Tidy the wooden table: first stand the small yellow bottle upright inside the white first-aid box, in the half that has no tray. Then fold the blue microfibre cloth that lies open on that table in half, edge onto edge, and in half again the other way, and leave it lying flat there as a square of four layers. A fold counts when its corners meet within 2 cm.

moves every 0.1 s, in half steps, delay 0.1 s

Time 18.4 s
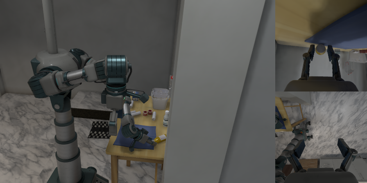C525 R489614417500600500489500401096e472588490 L532723537565564541447500585039e476647582

hold
hold
hold
hold
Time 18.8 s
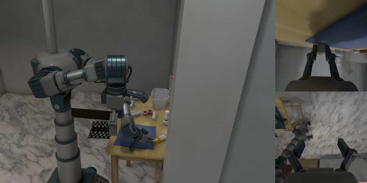C525 R489614417500600500489500401096e472588490 L532723537565564541447500585024e476647581

L497486503496498506500
L497468503487496518500
L500454504481492524500
L500450506479486525500
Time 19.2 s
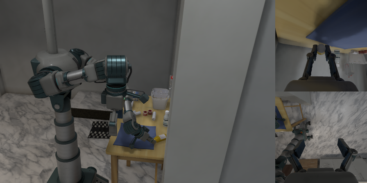C525 R489614416500600500489500401096e472588490 L532719537558572538445501584024e478645584

L498454507479482523500
L497462510478478521500
L495466510479476518500
L495470510478476517500
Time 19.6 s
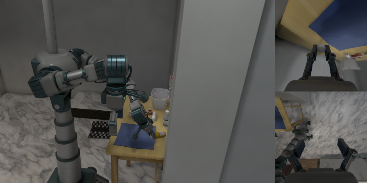C525 R489614417500600500489500401096e472588490 L532710538537588531432503573024e484638593

L498470511478474515500
L499472513480472514500
L496472512480472516500
L496474512480472516500
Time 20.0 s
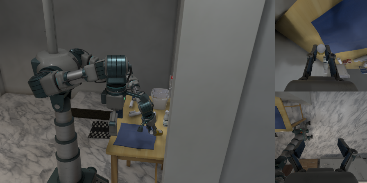C525 R489614417500600500489500401096e472588490 L532705540523595523419505559024e485637598

L495474510480474514500
L496474512480474514500
L495474510481476513500
L496480508485480512500
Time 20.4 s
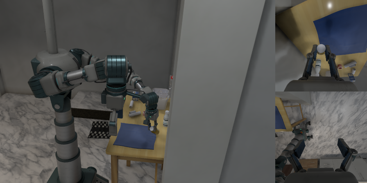C525 R489614417500600500489500401096e472588490 L531699541506599510408502539024e487637606

L496486508492488507500
hold
hold
L498496501500500500500
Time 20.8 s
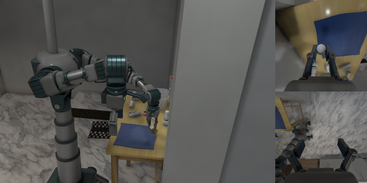C525 R489614417500600500489500401096e472588490 L531698542502600507406500534024e487637607

hold
hold
hold
L497490510493492498500
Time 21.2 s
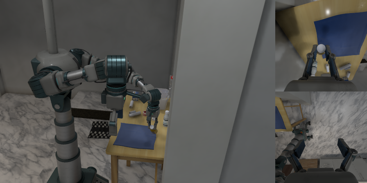C525 R489614417500600500489500401096e472588490 L531698542502600507406500534024e487637607

L498482518487484499500e503498537
L500478528481478501500e504500550
L501474532477474500500e501504559
L501474532477472500500
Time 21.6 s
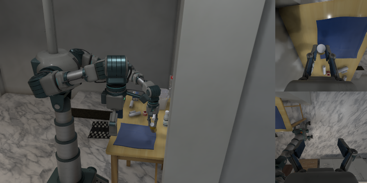C525 R489614417500600500489500401096e472588490 L532695546503600496402503521024e488637615

L501472532477472500500
L500472530477472500500
L500472530476472498500
L500474530476472498500
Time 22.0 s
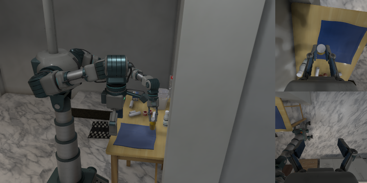C525 R489614417500600500489500401096e472587490 L532689552505598479400505499024e486639630

L501472532477472500500
L502472533477472500500
L502472535478472499500
L505472541478472498500
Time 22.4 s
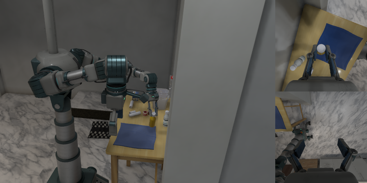C525 R489614417500600500489500401096e472588490 L533683560513592463404503473024e481642646

L505472549480470497500
L508470567483468495500
L511468581486468492500e464492569
L512470591488466492500e460488570
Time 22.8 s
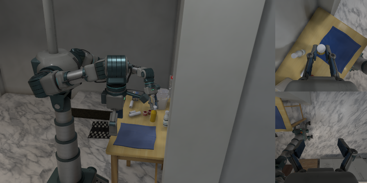C525 R489614417500600500489500401096e472588490 L536678571524587456411502454024e476643657

L514470595489466493500e458488565
L515470597489466493500
L515470597490466491500
L515474599493468492500
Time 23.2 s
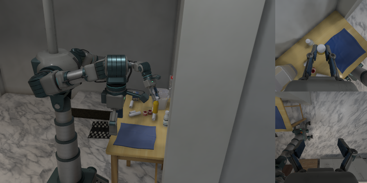C525 R489614417500600500489500401096e472588490 L539672591540581457426501432024e466640673

L515478603493470494500
L515482603494474496500
L515488605497476497500
L515494605497480499500
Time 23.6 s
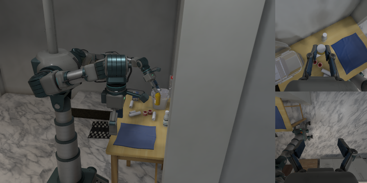C525 R489614417500600500489500401096e472588490 L543669614552577464443500418024e455637684

L515498605499482498500
L515500605501484497500e469478524
L515500605502484499500e477484517
L513500604500484500500e478488515
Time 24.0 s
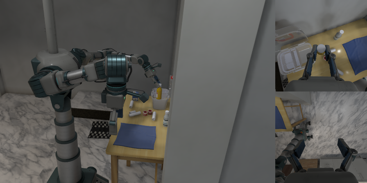C525 R489614417500600500489500401096e472588490 L548669640558576471455500411024e445632692

L513502600500484500500
L511500581502488499500
L507498559502492499500
L502496529502494499500
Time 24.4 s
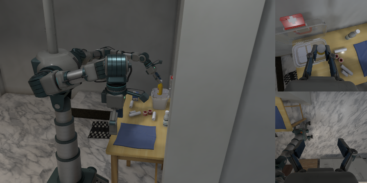C525 R489614417500600500489500401096e472588490 L552670658560576476463500407024e441630694

hold
L497494497
hold
hold
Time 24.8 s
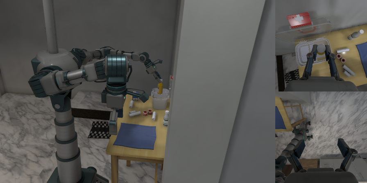C525 R489614417500600500489500401096e472588490 L552670659560577478465500406024e441630694

hold
L497496497
L497496492
hold
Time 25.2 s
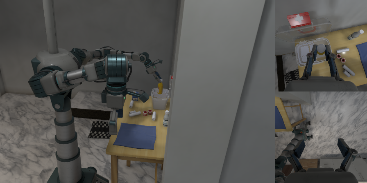C525 R489614417500600500489500401096e472588490 L552670659560577478465500406024e441630694

hold
L496522495
L498552494
L498578494
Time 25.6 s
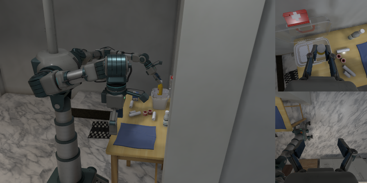C525 R489614417500600500489500401096e472588490 L552674658560577478465500406024e441631694

L497592497
L495592498500500500500
L497578497
L497554499
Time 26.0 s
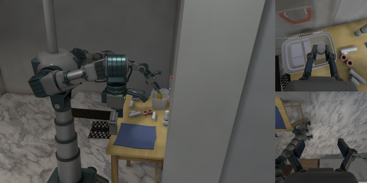C525 R490614417500600500489500401096e472588490 L552694658560577477465500406024e442637692

R497498497 L496534500
L496514500
hold
hold
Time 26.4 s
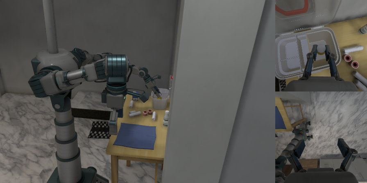C525 R489614417500600500489500401096e472588490 L552701658560576477465500406024e443640691

hold
R480506497494502507460e504506511 L499498498500500500522
R458512496487502516460e509516529
R437514498480502522460
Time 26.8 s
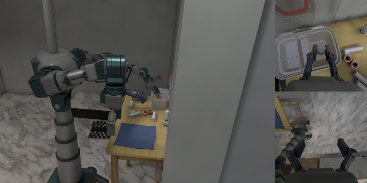C525 R487615417496600497488496401091e472588491 L552701658560576477465500406026e443640690

R421514499478504527461 L497496499
R406506501480506533500
R396498502483506536500 L495490498
R390488502486506537500 L487464500
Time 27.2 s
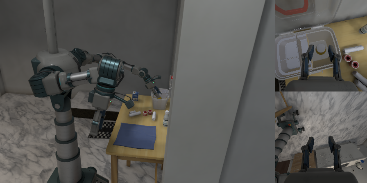C525 R469617417475595483488479403046e475596499 L552701658560577477465500406046e443641690

R388480507489508538500 L481440501500502500500
R387472512493512539500 L475432484505510502500
R389466518497512537500e504526505 L473442461508518505500
R392462525499514539500e503520501 L476470436514526508500
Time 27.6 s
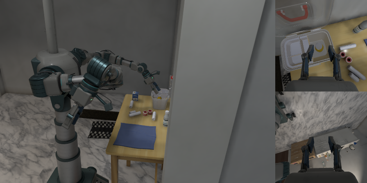C525 R446613420450584479489469406046e477603502 L547690656558578476460502408046e440636693

R397458534503518537500e503520501 L483498421517532511500
R405452542505520537500e502520495 L488510415517534511500
R410448550507522536500e502518499 L488510415517532511500
R417448558510524533500 L486508416517532511500e550514467
